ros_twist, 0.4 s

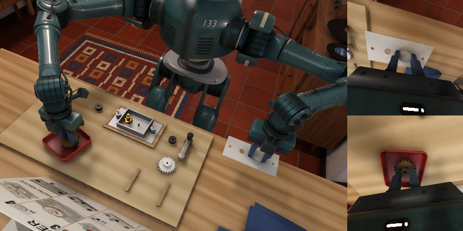R 557 -203 47, 0 0 -100, 0 100 0, 21. L 394 344 111, 0 0 -100, -1 100 0, 30. Base. Camera 875 207 737, -62 -17 -77, -39 91 11

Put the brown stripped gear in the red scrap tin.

right_twist: {linear: {x: -0.001, y: 0.002, z: -0.013}, angular: {x: 0.00, y: 0.00, z: 0.00}}
right_gripper: {position: 0.000}
left_twist: {linear: {x: 0.000, y: 0.000, z: 0.000}, angular: {x: 0.00, y: 0.00, z: 0.00}}
left_gripper: {position: 0.000}
cmd_vel: {linear: {x: 0.000, y: 0.000}, angular: {z: 0.000}}
